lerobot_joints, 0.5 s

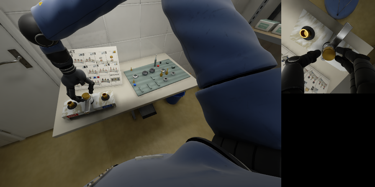R joints 118 1 -108 109 -65 21 72, 586 197 133, 0 1 -100, -58 81 1, 44, tips 0 -34 177, 15 33 178, -15 33 178. Torso joints 580. Base. Camera 130 -23 592, 62 -18 -77, -28 -96 0
{"j1.pos": 118.1, "j2.pos": 1.4, "j3.pos": -107.6, "j4.pos": 108.9, "j5.pos": -64.7, "j6.pos": 21.0, "j7.pos": 72.4, "grip.pos": 29, "thumb_x.pos": 0.0, "thumb_y.pos": -33.9, "thumb_z.pos": 176.6, "index_x.pos": 15.2, "index_y.pos": 32.7, "index_z.pos": 177.7, "middle_x.pos": -15.2, "middle_y.pos": 32.8, "middle_z.pos": 178.0, "t1.pos": 580.3, "forward.pos": 0.0, "left.pos": 0.0, "turn_left.pos": 0.0}

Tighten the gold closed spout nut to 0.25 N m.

{"j1.pos": 121.4, "j2.pos": 0.1, "j3.pos": -111.1, "j4.pos": 109.1, "j5.pos": -59.8, "j6.pos": 22.8, "j7.pos": 18.9, "grip.pos": 29, "thumb_x.pos": 0.0, "thumb_y.pos": -33.8, "thumb_z.pos": 176.5, "index_x.pos": 15.2, "index_y.pos": 32.8, "index_z.pos": 177.6, "middle_x.pos": -15.2, "middle_y.pos": 32.9, "middle_z.pos": 177.9, "t1.pos": 580.1, "forward.pos": 0.0, "left.pos": 0.0, "turn_left.pos": 0.0}
